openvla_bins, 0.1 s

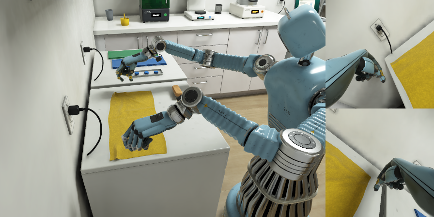R -190 -156 1206, -10 85 53, -98 3 -22, 8, tips 17 66 127, 16 111 127, 7 70 82, -9 63 72, -20 61 63. L -80 127 766, -10 85 52, 97 -2 22, 8, tips 17 -66 126, 16 -111 128, 7 -70 81, -9 -64 71, -20 -61 63. Camera 600, 0 -84 -54

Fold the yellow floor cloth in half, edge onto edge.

136 123 132 130 131 124 15 128 128 128 128 128 128 128 128 128 128 128 128 128 128 128 138 129 123 129 131 123 15 128 128 128 128 128 128 128 128 128 128 128 128 128 128 128
